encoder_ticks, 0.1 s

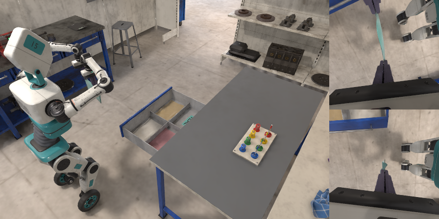R joints 103 17 -83 93 -77 100 0, 422 -26 1015, 0 0 -100, -98 21 0, 2. L joints 118 33 -104 96 113 -89 -42, 458 145 1013, 0 0 -100, -98 21 0, 2. Torso joints 319. Base. Camera -289 -1353 2052, 55 49 -67, 64 -76 -2
3221,2236,1109,3105,1175,3190,2052,2,3391,2426,862,3140,3334,1030,1566,2,319,0,0,2048

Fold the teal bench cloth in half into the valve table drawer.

3221,2238,1110,3107,1175,3190,2051,1,3391,2424,862,3139,3334,1030,1568,1,319,1,0,2062
